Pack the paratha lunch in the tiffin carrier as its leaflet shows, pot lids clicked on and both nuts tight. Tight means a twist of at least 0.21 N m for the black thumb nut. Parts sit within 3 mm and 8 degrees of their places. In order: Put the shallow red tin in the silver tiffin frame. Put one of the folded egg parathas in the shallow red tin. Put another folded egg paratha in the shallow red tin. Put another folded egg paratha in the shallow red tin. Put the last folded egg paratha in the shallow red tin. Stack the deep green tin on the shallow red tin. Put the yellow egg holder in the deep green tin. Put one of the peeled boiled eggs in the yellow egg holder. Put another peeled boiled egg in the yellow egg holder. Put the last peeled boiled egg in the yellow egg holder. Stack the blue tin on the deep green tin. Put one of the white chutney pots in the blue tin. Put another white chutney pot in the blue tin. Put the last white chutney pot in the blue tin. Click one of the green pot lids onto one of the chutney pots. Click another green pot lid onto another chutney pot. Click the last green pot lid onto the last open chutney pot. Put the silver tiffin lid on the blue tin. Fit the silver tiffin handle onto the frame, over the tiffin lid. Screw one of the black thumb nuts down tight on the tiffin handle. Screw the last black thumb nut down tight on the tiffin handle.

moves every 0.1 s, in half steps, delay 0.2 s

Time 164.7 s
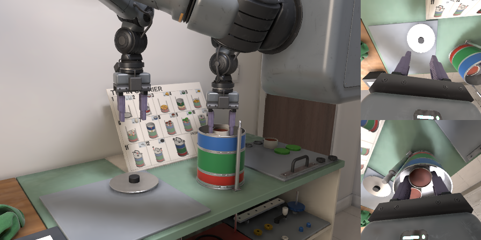C513 R534569493500600499600500497053e579465540 L467552472500600500593500538050e447462405

R498506502e497496496
R498508502
R500506502
R500504500
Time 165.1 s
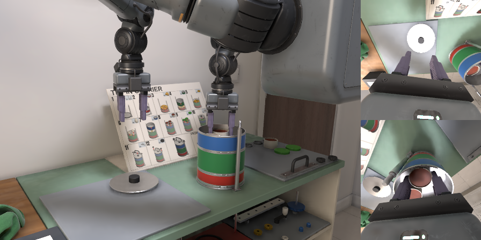C513 R533570493500600499600500497053e579465539 L467552472500600500593500538050e447462405

hold
hold
R500500500500500500515
R500500500500500500507
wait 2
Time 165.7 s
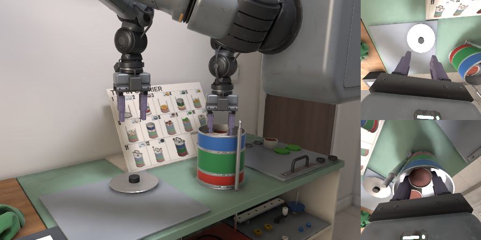C513 R533570493500600499600500497058e579465539 L467552472500600500593500538050e447462405

hold
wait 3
R500488500
R500474500
R502462502
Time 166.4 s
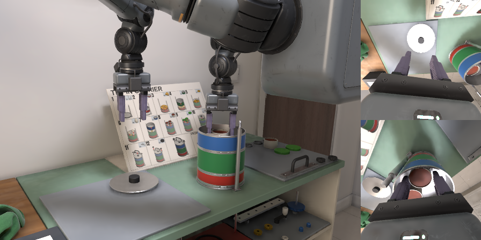C513 R533570493500600499600499497060e579465539 L467552472500600500593500538050e447462405

R506456501500500500504
R518454512500496500500
R536460525500490500503
R556476536500486500500
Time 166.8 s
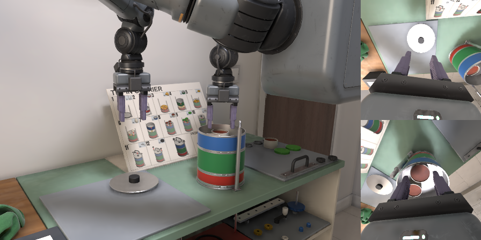C513 R534561494500600500600500497060e584459540 L467552472500600500593500538050e447462405

R567494545500482500500e573486530
R571506554500480498500
R570512562500480498500
R563518572500478500500
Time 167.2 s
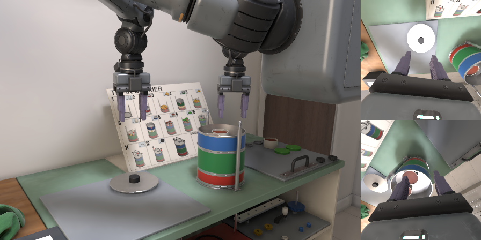C513 R547557503500600500600500509063e600456547 L467552472500600500593500538050e447461405

R557522574500478500500
R554526577502478500506e581514516
R552528577502478500503e578514511
R552528577500478500500e578520507
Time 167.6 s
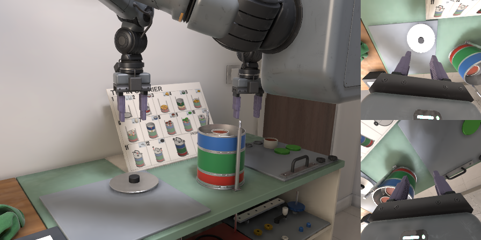C513 R561562519500600499597500526063e620459553 L467552472500600500593500538050e447462405

R554528575500478500500
R552528575502478500500
R549530574502478500500e569540502
R549530572500478500500e566542498
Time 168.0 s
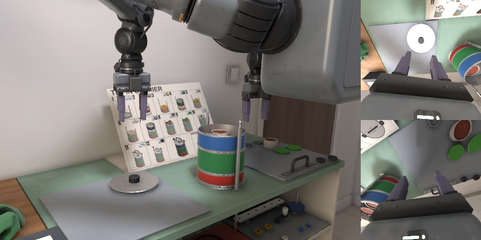C513 R572568536500600500591500542069e637465554 L467552472500600500593500538050e447462405

R551530571500478500500e560536493
R551532573502478500500e553534492
R549536572502480500500e547540493
R545546560500484500505e540544494
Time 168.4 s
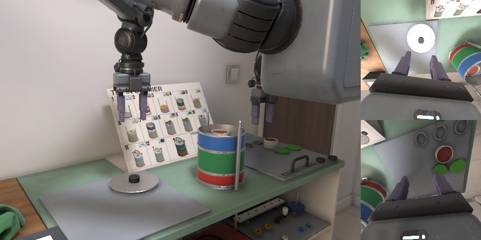C513 R584575552500600500582500557066e651473553 L467552472500600500593500538050e447462405

R539554545500488500500e527546494
R524558527502492500500e510540499
R510556515502496500500e499534504
R503548508502498500497e497530505
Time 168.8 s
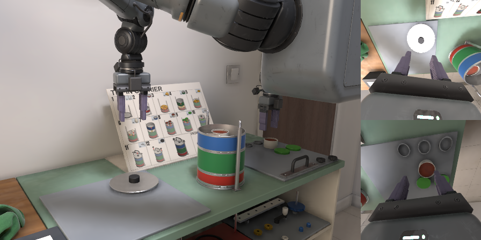C513 R593586564500600500576500565070e657483552 L467553472500600500593500538050e447462405

R502542502500500500500
R502530500
R500516502500500502507
R498508500
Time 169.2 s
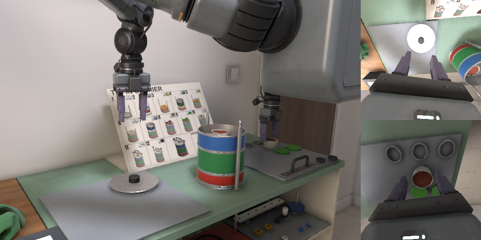C513 R594596565501600500575500566071e656488552 L467552472500600500593500538050e447462405

hold
hold
hold
hold
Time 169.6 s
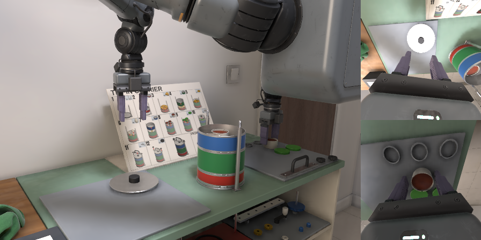C513 R594597565500600500575500567068e656489552 L467552472500600500593500538050e447462405

hold
R502500502500500500494
R503500504
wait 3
R502500500500500500495
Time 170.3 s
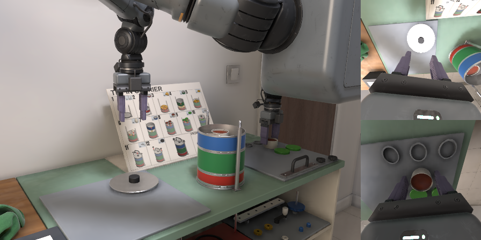C513 R594597566500600500575500567067e656489552 L467552472500600500593500538050e447462405

hold
R500500500500500500495
hold
R500500500500500500495
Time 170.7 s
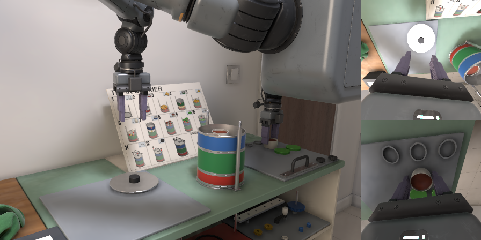C513 R595597566500600500575500567054e656489552 L467552472500600500593500538050e447462405

hold
R500500500500500500495
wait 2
R500492500
R500484500
R500480500
